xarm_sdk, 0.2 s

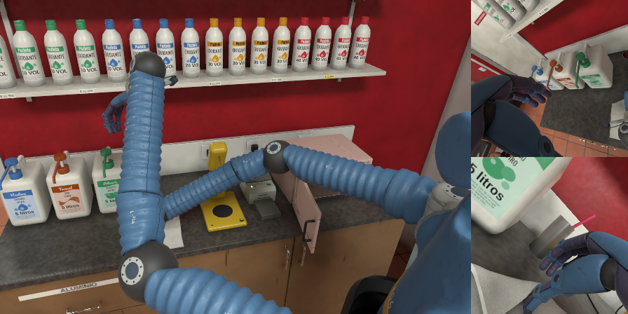R 1018 -264 894, 34 -36 -87, 60 -63 50, 48, tips 15 9 144, 23 72 142, 6 72 142, -11 72 138. L 873 -70 1376, 0 0 -100, -100 0 0, 116, tips 15 27 139, 23 -111 142, 6 -111 142, -10 -112 137. Camera 176 569 1821, 42 -76 -50, -87 -49 3
right.set_servo_cartesian([1018.0, -264.0, 894.4, 150.1, 0.3, 43.6])
right.set_gripper_position(349)
right.move_thumb(14.6, 9.1, 143.9)
right.move_index(23.2, 71.8, 142.4)
right.move_middle(6.2, 71.8, 142.0)
right.move_ring(-10.7, 72.3, 137.6)
left.set_servo_cartesian([873.5, -69.8, 1376.5, -179.9, -0.1, -90.0])
left.set_gripper_position(850)
left.move_thumb(15.2, 26.8, 138.8)
left.move_index(23.0, -110.9, 142.2)
left.move_middle(6.0, -110.9, 142.1)
left.move_ring(-10.5, -111.6, 137.4)

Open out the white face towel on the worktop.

right.set_servo_cartesian([1026.5, -273.3, 897.7, 150.7, 0.3, 43.6])
right.set_gripper_position(344)
right.move_thumb(14.7, 9.6, 143.7)
right.move_index(23.5, 72.2, 141.9)
right.move_middle(6.1, 72.5, 142.0)
right.move_ring(-10.7, 72.5, 137.7)
left.set_servo_cartesian([873.6, -69.9, 1376.3, -179.9, -0.1, -90.0])
